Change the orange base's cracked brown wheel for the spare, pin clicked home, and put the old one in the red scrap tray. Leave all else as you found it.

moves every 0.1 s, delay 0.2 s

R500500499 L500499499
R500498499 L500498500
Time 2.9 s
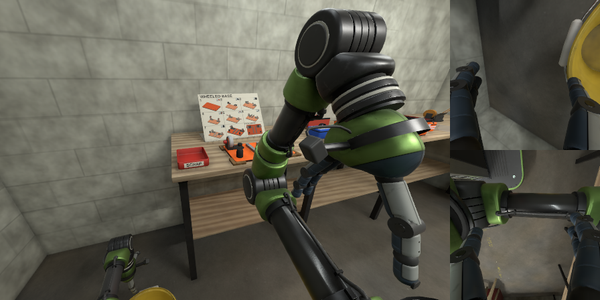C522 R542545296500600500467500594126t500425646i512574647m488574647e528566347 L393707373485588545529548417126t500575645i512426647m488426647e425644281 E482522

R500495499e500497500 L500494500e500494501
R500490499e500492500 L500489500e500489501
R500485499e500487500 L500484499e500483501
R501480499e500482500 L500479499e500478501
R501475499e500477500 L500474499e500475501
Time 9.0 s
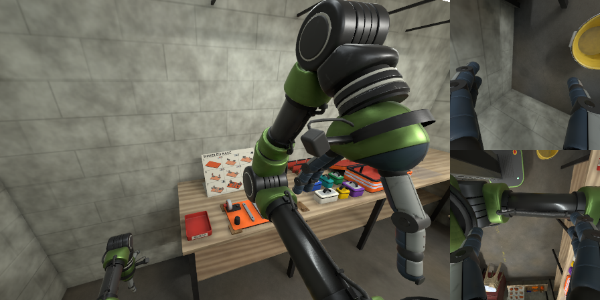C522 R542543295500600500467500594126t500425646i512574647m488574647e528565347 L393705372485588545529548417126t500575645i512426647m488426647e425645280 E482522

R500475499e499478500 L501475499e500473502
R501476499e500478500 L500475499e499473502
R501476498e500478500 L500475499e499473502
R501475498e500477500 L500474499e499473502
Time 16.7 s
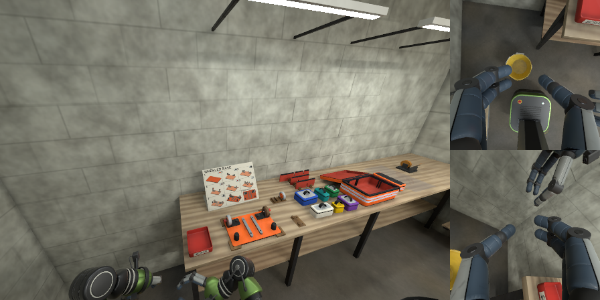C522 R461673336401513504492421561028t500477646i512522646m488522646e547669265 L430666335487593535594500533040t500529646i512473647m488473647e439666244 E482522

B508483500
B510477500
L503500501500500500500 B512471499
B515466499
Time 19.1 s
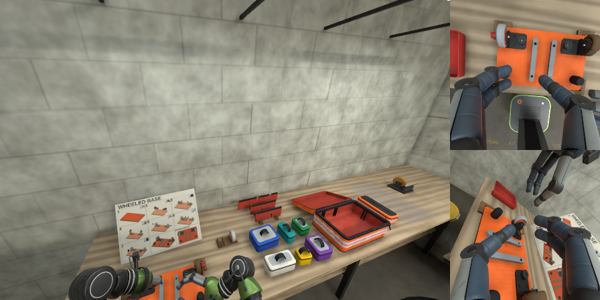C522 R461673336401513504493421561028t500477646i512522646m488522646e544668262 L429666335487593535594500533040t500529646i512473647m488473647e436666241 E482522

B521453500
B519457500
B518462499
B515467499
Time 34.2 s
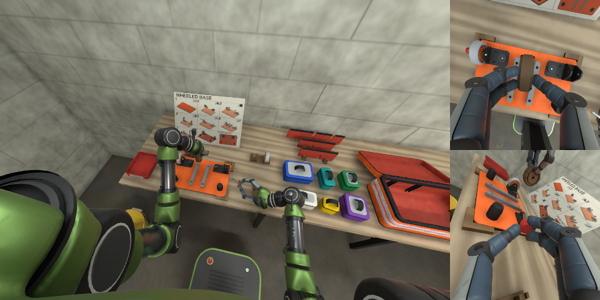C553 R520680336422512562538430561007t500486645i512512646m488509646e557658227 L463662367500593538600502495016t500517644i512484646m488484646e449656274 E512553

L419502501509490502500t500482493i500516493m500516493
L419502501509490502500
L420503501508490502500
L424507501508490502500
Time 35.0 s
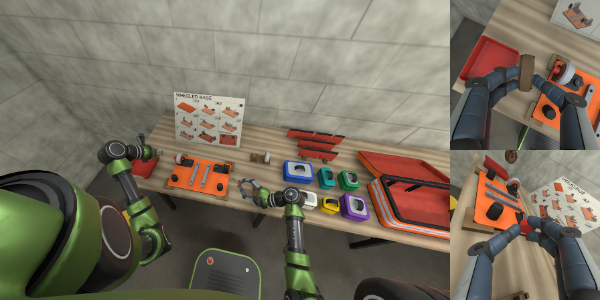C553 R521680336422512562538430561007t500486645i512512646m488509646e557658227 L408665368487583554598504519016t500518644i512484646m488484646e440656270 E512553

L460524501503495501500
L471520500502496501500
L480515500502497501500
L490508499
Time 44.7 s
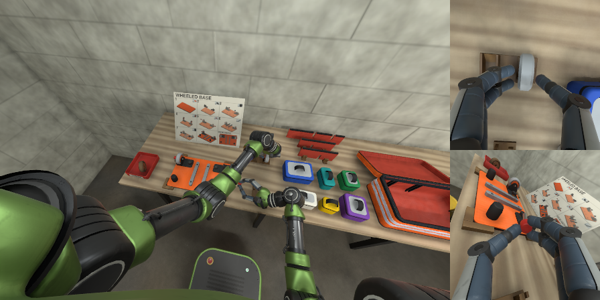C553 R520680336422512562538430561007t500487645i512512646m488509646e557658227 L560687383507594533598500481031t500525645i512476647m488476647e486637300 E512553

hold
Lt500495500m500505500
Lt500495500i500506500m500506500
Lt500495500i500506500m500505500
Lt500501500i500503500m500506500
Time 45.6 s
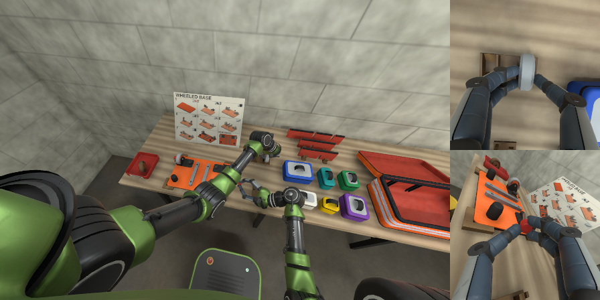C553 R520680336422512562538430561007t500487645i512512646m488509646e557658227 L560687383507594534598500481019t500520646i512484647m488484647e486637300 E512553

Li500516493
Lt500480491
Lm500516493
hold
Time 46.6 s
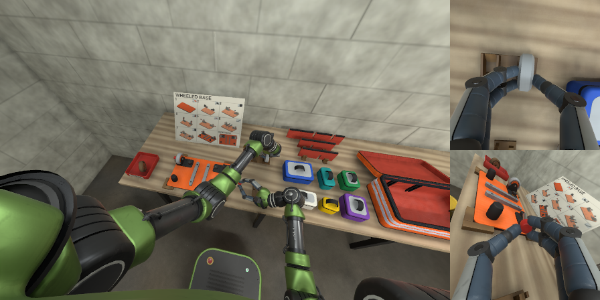C553 R520680336422512562538430561007t500487645i512512646m488509646e557658227 L560685383507594533598500481016t500517644i512484647m488484646e486637300 E512553

L495469498
L490467497
L486470496
L486476496
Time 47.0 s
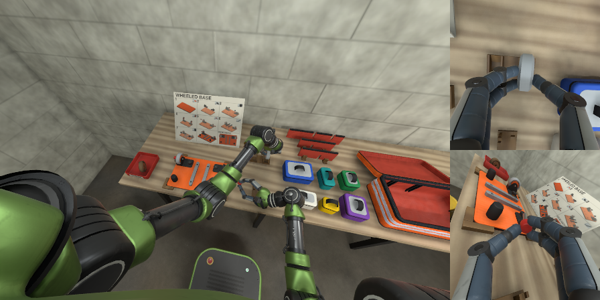C553 R520680336422512562538430561007t500487645i512512646m488509646e557658227 L560677383507594534598500481016t500517644i512484647m488484646e486637300 E512553

L489483496
L494490497
hold
hold
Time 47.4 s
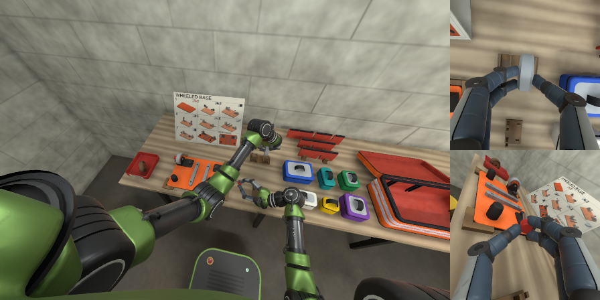C553 R520680336422512562538430561007t500487645i512512646m488509646e557658227 L556668382507594534598500481016t500517644i512484647m488484646e484638300 E512553

hold
L492499497
L482499494
L466499490499500501500
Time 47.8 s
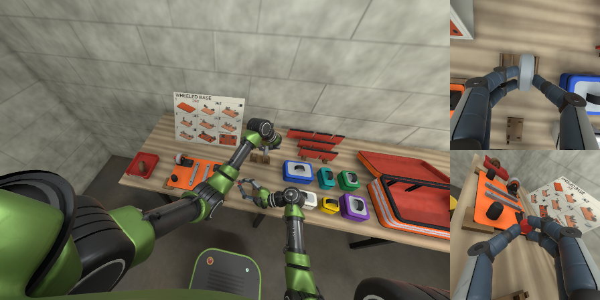C553 R520680336422512562538430561007t500487645i512512646m488509646e557658227 L555667382507594533598500481016t500517644i512484647m488484646e484638300 E512553

L454498486
L444497483499500502500
L438497480499500502500
L435498479498500502500
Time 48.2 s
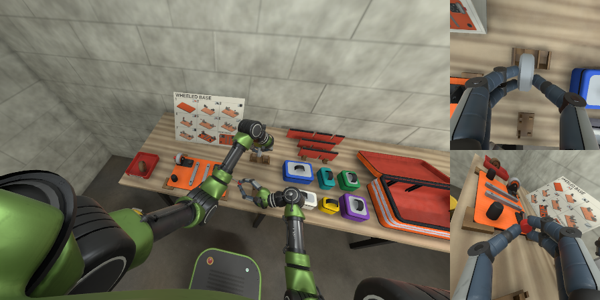C553 R520680336422512562538430561007t500487645i512512646m488509646e557658227 L543667378506594533598500481016t500517644i512484647m488484646e478642296 E512553

L434498479498500502500t500481492i500517493
L435498480498500502500
L438499481498500502500
L447503483
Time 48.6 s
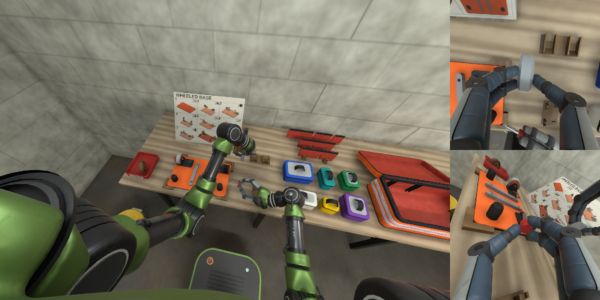C553 R520680336422512562538430561007t500487645i512512646m488509646e557658227 L521666371504595531598502481016t500517644i512484647m488484646e468649288 E512553

L457508487499499502500
L472516491
L485522495
L495528497
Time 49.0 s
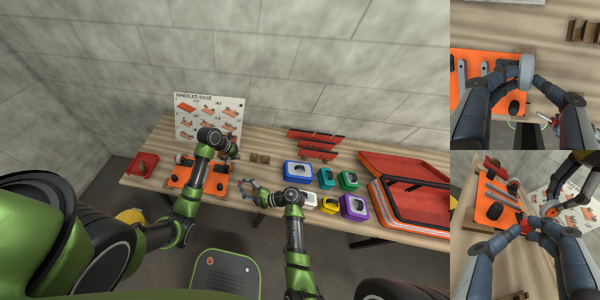C553 R520680336422512562538430561007t500487645i512512646m488509646e557658227 L503668366503595530598503481016t500517644i512484647m488484646e459654281 E512553

L499528499
L500526499
L499521499500500500500
L499516499
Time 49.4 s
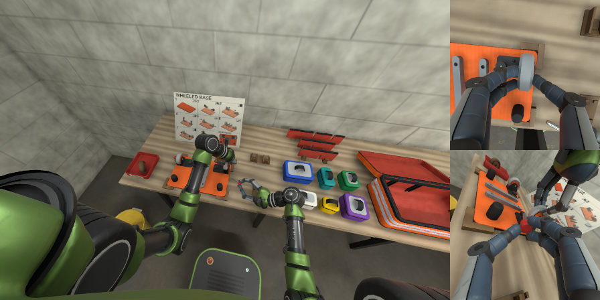C553 R520680336422512562538430561007t500487645i512512646m488509646e557658227 L501678365502595530598504482016t500517644i512484647m488484646e457655276 E512553

L499512499
hold
L499503499t500486495i500513495m500512496
Lt500495499i500505499m500504499
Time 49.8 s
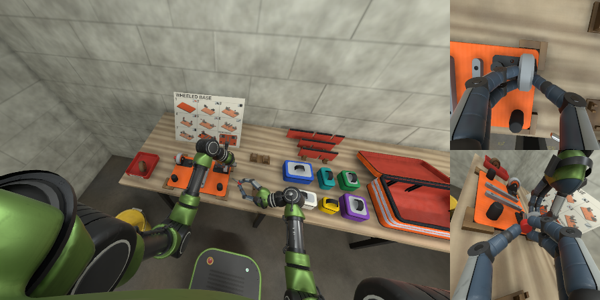C553 R520680336422512562538430561007t500487645i512512646m488509646e557658227 L501683365502596529598504482016t500517644i512484647m488484646e456655274 E512553

Lt500501500i500499500m500499500
Lt500502500i500498500m500498500
Lt500503500i500497500m500497500
Lt500504500i500496500m500496500
Lt500508500i500491500m500492500
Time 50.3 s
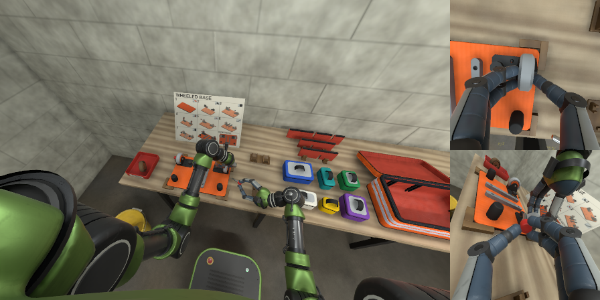C553 R520680336422512562538430561007t500487645i512512646m488509646e557658227 L501684365502596530598503482020t500520645i512483647m488483647e456656274 E512553

Lt500508500
Lt500504500
Li500498500
hold
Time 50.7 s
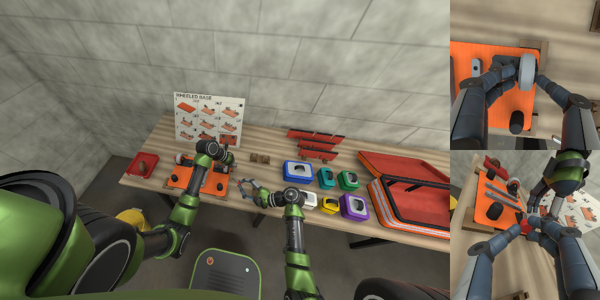C553 R520680336422512562538430561007t500487645i512512646m488509646e557658227 L501684365502596530598504482033t500526645i512476647m488476647e456656274 E512553

Lm500499500
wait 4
L501499499
hold
hold
hold
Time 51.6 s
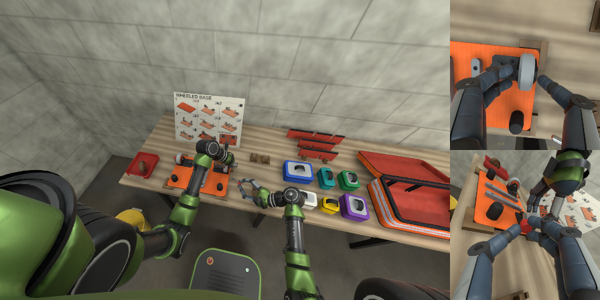C553 R520680336422512562538430561007t500487645i512512646m488509646e557658227 L501684365502596530598504482037t500527645i512474647m488474647e456656274 E512553

R501501504500497500500 L500492499
R502502510500495500500 L499485499
R504505519499491501500 L498477500498501499500
R505507526498487501500 L497474500497501498500
R507508533498484502500 L497475500497501497500
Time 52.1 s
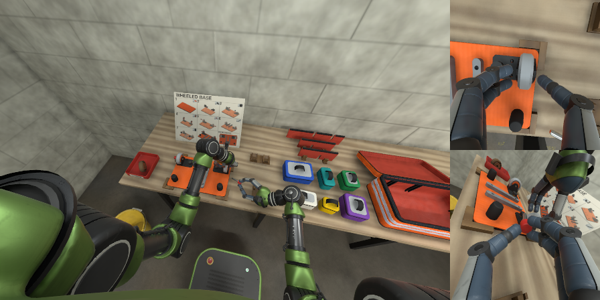C553 R521680338421512560536430562007t500487645i512512646m488509646e557658230 L501682365502595530598504482037t500527645i512474647m488474647e457655275 E512553

R507509537498482502500t500507497m500499500 L497480500497500498500
R507510537498483501500i500491497m500498500 L498489499498500499500
R505510534498485501500t500508496i500490496m500497499 L499494499
R503512528499489500500t500508497m500496499
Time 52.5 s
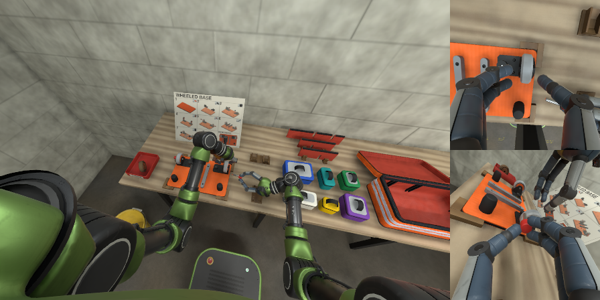C553 R522683348411511545526433569007t500487645i512512646m488509646e561656250 L500674365505596526598500481037t500527645i512474647m488474647e457654278 E512553

R501513524499493500500
R499513518
R499511513t500508497
R499507507
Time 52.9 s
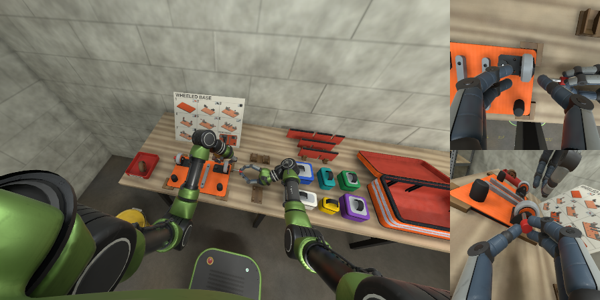C553 R523688358405510530516434573006t500487645i512512646m488509647e565649271 L500672365505597526598500481037t500527645i512474647m488474647e457654279 E512553

Rt500505498i500492497m500498499
hold
hold
R495498499500501500500
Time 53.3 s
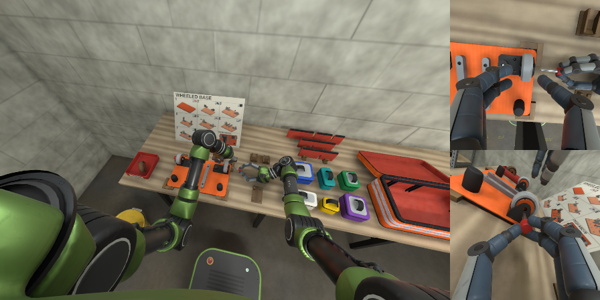C553 R523691362405511529515434574006t500487645i512512646m488509647e566646277 L500672365505597526598500481037t500527645i512474647m488474647e457654279 E512553

R490497500500501501500
R488497501501501502500
R490497502
R492499501
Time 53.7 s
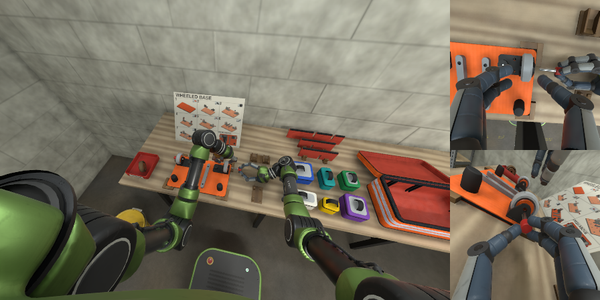C553 R522691362405511530516434574007t500487645i512512646m488509646e565647277 L500672365505597526598500481037t500527645i512474647m488474647e457654279 E512553

R492499501
R492500500
R492500500
hold
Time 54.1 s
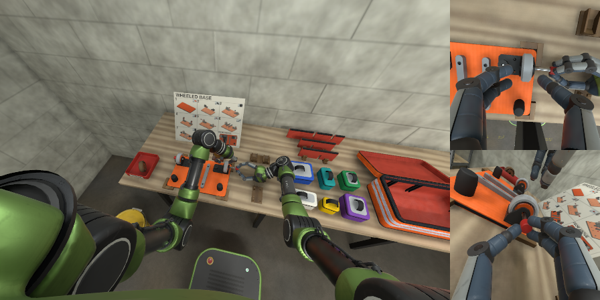C553 R519690363405509531517434573007t500487645i512512646m488509646e564647277 L500672365505597526598500481037t500527645i512474647m488474647e457654279 E512553

hold
hold
hold
hold
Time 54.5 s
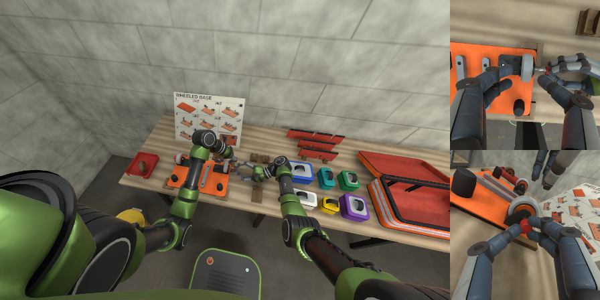C553 R517690363405509531517434573007t500487645i512512646m488509646e563646277 L500672365505597526598500481037t500527645i512474647m488474647e457654279 E512553

hold
hold
R501499499
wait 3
R496500500t500507497i500491496m500497498
R492501501t500512495i500487494m500492497
R489501502t500514494i500485494m500490496
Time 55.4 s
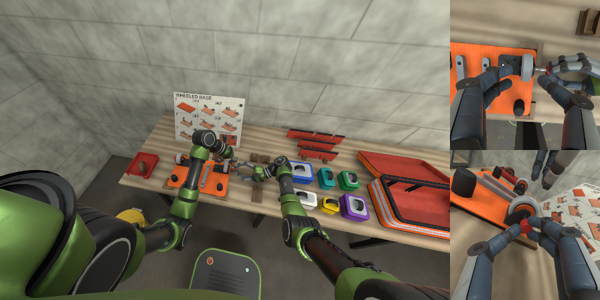C553 R517690363405509531517434573007t500487645i512512646m488509646e563646277 L500672365505597526598500481037t500527645i512474647m488474647e457654279 E512553

R489501501t500514494i500485494
R488500501t500516492i500484493m500490495
R487500501t500518491i500482492m500488495
R487499501t500520490i500481491m500487494
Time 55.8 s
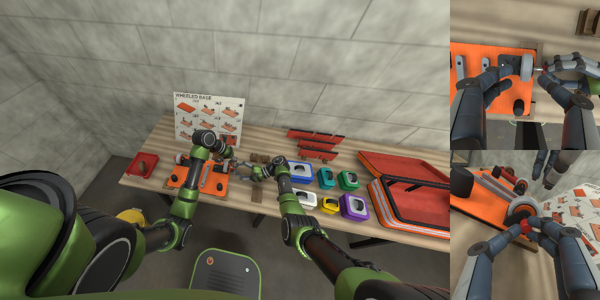C553 R514691364405509531517434573005t500487644i512511646m488508646e562646278 L500672365505597526598500481037t500527645i512474647m488474647e457654279 E512553

R487499501
R486499502i500480491
R486500502
R488500501
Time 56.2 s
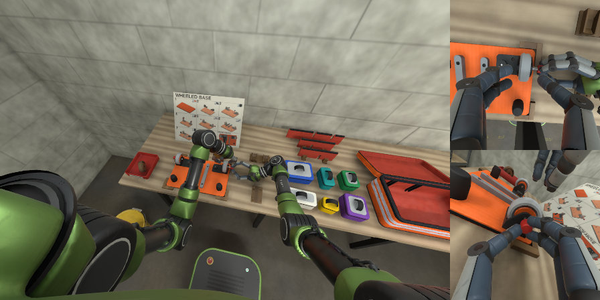C553 R511691365405509531518434573004t500488644i512512645m488508646e561646279 L500672365505597526598500481037t500527645i512474647m488474647e457654279 E512553

hold
hold
hold
R498499499
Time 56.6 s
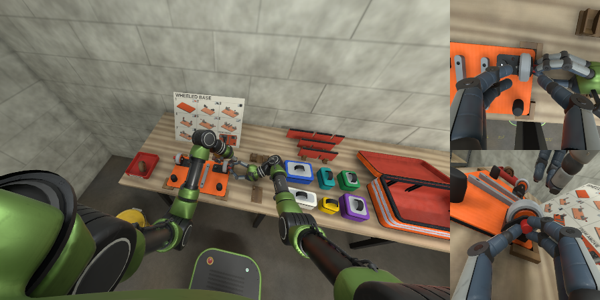C553 R509691365405509531518434573004t500488644i512512645m488508646e560646279 L500672365505597526598500481037t500527645i512474647m488474647e457654279 E512553

R501499498
R502499498
R503499498
R503499498t500514494i500484493m500491496
Rt500513495i500485494m500492497
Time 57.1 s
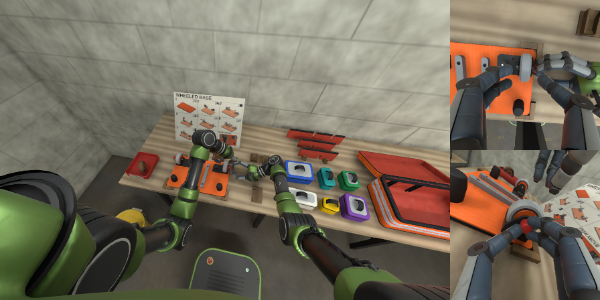C553 R509691365405509531518434573004t500488644i512512646m488508646e561646279 L500672365505597526598500481037t500527645i512474647m488474647e457654279 E512553

Rt500515493i500484493m500490496
Rt500518492i500482492m500488495
Rt500520490i500480491m500487493
hold
R501500499
Rt500515493i500485494m500490496
Rt500505498i500495498m500497499
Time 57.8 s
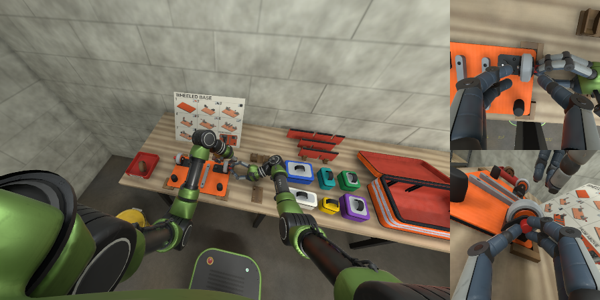C553 R510691365405509531517434573004t500487644i512511646m488507646e561646279 L500672365505597526598500481037t500527645i512474647m488474647e457654279 E512553

Rt500499500i500501500m500501500
Rt500498500i500502500m500502500
R500499499t500497500i500503500m500503500
Rt500496500i500504500m500504500
Rt500490500i500510500m500515500
Rt500492501
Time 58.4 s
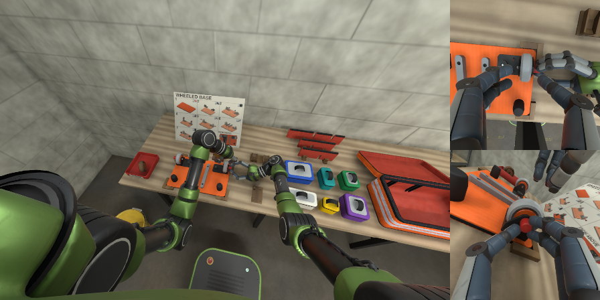C553 R510691365405509531517434573011t500484645i512515646m488510646e561646279 L500672365505597526598500481037t500527645i512474647m488474647e457654279 E512553

Ri500506500m500510500
hold
R501499499
R508499497
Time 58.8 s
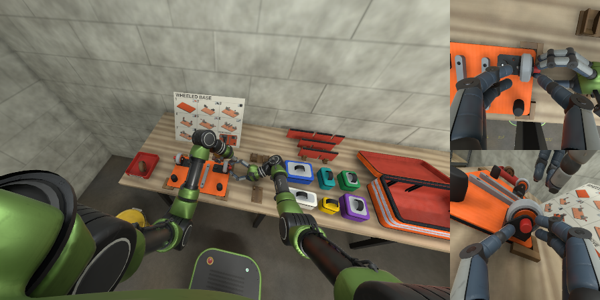C553 R510691365405509531517434573030t500476645i512523646m488523646e561646279 L500672365505597526598500481037t500527645i512474647m488474647e457654279 E512553

R515498495 L499498499
R520492489501502499500 L498494496501500500500
R520484484502505498500 L496488493502500499500
R518472477503508497500 L494481489503500499500
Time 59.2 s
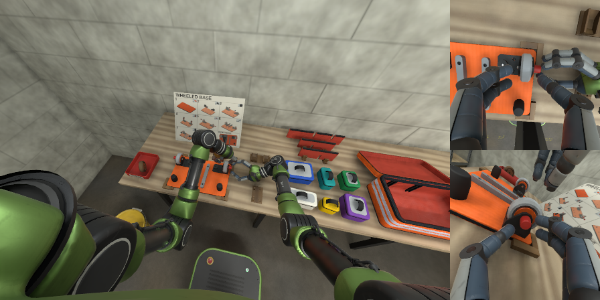C553 R513691364405509531517434573030t500476646i512523646m488523646e562646278 L500672365505597526598500481037t500527645i512474647m488474647e457654279 E512553

R514463471505510496500 L492476486504500499500
R511461470505510496500 L491474485505500499500
R509464472505509496500 L491476486505500499500
R507472479504507498500 L493480490
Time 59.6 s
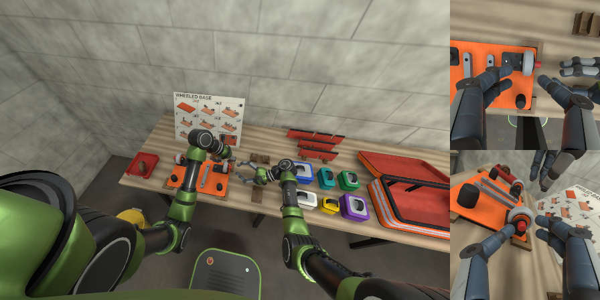C553 R519681357409512540521430568030t500476646i512523646m488523646e562653264 L498666361506595529598500481037t500527645i512474647m488474647e456655277 E512553

R505481486503505499500 L496486493502500500500
R502490493
R501495497
L500499498
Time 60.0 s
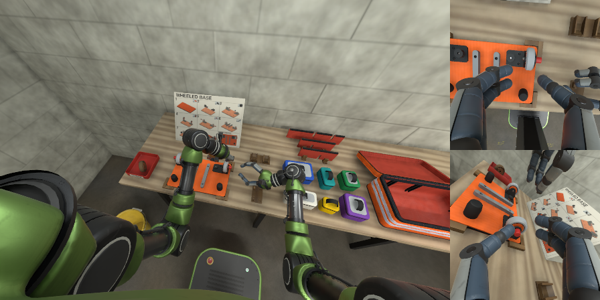C553 R522672350413513548524427563030t500476646i512523646m488523646e561656250 L496659359507594533598500481037t500527645i512474647m488474647e455655275 E512553

hold
hold
hold
hold
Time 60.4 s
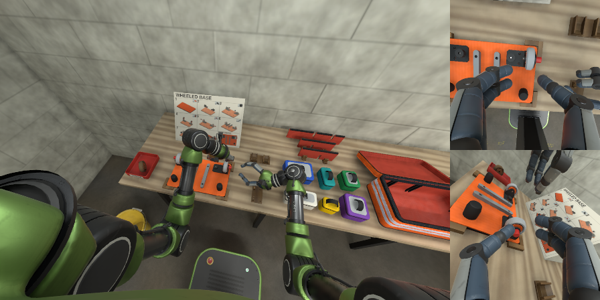C553 R522672350414513549525426563030t500476646i512523646m488523646e561656249 L496659358507594534598500481037t500527645i512474647m488474647e455655275 E512553

hold
hold
hold
hold
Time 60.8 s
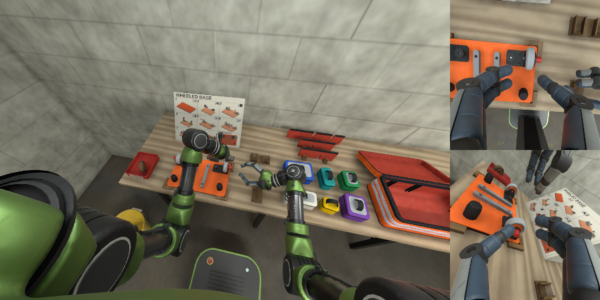C553 R522672350414513549525427563030t500476646i512523646m488523646e561657249 L496659358507594533598500481037t500527645i512474647m488474647e455655275 E512553

done
